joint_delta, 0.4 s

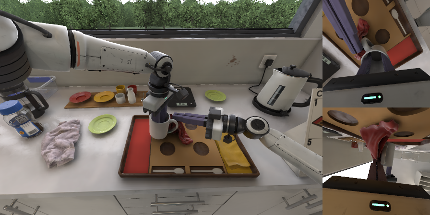R joints 29 52 -38 107 119 -32 122, 520 -84 119, 43 89 -16, -90 44 6, 3. L joints 114 -2 -123 69 -54 70 114, 508 -17 76, 1 0 -100, -84 55 0, 36. Torso joints 334. Base. Head -3 39. Camera 156 -5 464, 78 -4 -63, -5 -100 0

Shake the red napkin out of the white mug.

R509523492503469536529497 L506524500539493488490533 B500500500
